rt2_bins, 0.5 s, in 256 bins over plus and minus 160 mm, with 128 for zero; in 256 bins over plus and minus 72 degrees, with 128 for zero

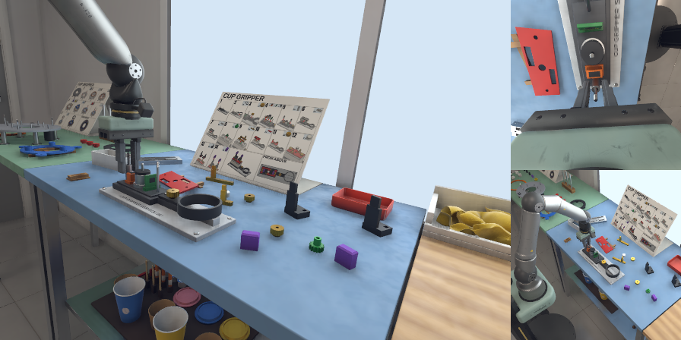R 464 50 62, -1 0 -100, -100 -2 1, 22. Base. Camera 116 -573 246, 79 56 -25, 59 -80 8

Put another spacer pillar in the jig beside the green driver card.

0 142 151 164 128 128 127 180 128 128 128
